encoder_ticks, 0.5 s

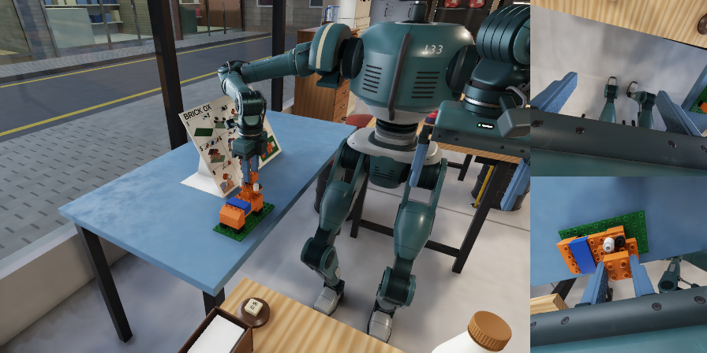R joints 41 71 -52 124 -107 90 138, 352 -309 135, 1 0 -100, -100 1 -1, 30. L joints 85 30 -61 84 83 -116 51, 512 169 332, 0 0 -100, 0 -100 0, 110. Torso joints 350. Base. Camera 991 117 575, -74 -44 -50, -51 86 0
2514,2858,1460,3460,830,3077,3619,30,3019,2389,1351,3004,2988,731,2633,110,350,0,0,2048

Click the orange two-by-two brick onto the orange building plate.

2510,2857,1458,3457,824,3072,3618,1,3019,2389,1351,3005,2988,731,2633,110,350,0,0,2048
